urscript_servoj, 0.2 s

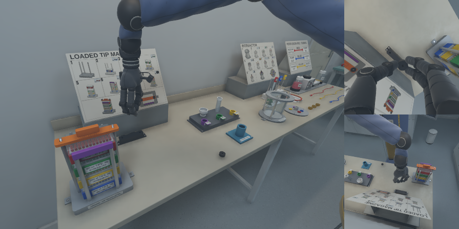R joints 119 18 -125 83 -68 30 47, 890 -99 194, 1 1 -100, -28 96 1, 16, tips 0 -19 176, 15 18 178, -15 19 178. Torso joints 605. Base. Camera 433 357 542, 44 -74 -50, -85 -53 4
servoj([2.0845, 0.3069, -2.1823, 1.4438, -1.1816, 0.5286, 0.8128])
rq_move(229)
set_thumb([0.000, -0.019, 0.176])
set_index([0.015, 0.018, 0.178])
set_middle([-0.015, 0.019, 0.178])
set_torso([0.605])
set_base([0.000, 0.000, 0.0000])

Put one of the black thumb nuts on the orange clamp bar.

servoj([2.1300, 0.2289, -2.1963, 1.3938, -1.1849, 0.6036, 0.6582])
rq_move(253)
set_thumb([0.000, -0.009, 0.172])
set_index([0.015, 0.009, 0.175])
set_middle([-0.015, 0.012, 0.175])
